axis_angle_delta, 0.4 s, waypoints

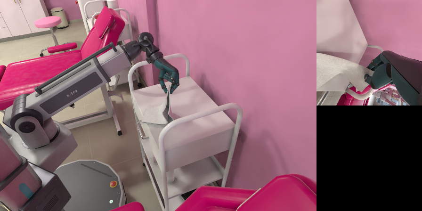R 375 -491 924, -69 -19 -70, 40 -91 -14, 4, tips 15 40 120, 23 59 122, 7 59 123, -8 28 64, -17 31 56. Camera -300 -795 1453, 68 36 -63, 42 -90 -7

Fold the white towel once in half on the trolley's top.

position: 1.3 -2.6 -2.4; rotation: 0.71 0.71 -0.03 0.9; gripper: 0.0; thumb: 0.2 1.4 -0.6; index: -0.1 -0.7 -0.2; middle: -0.1 -0.9 -0.5; ring: 0.0 0.0 -0.1; little: 0.0 0.0 0.1
